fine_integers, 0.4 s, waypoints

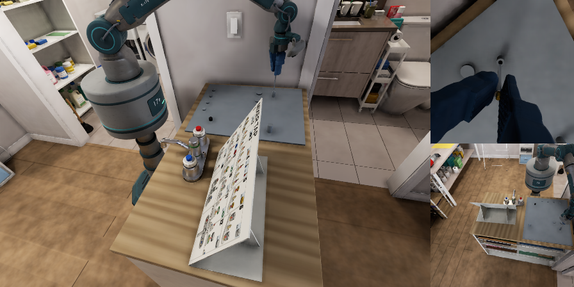R 713 212 147, 0 0 -100, 61 -79 0, 7. Base. Camera 694 -761 615, -23 68 -70, 97 24 -8
71323,21233,14714,29729,10075,-44,720,0,0,0

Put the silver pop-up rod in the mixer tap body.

62022,8098,14926,29770,10075,-91,47,0,10,-2
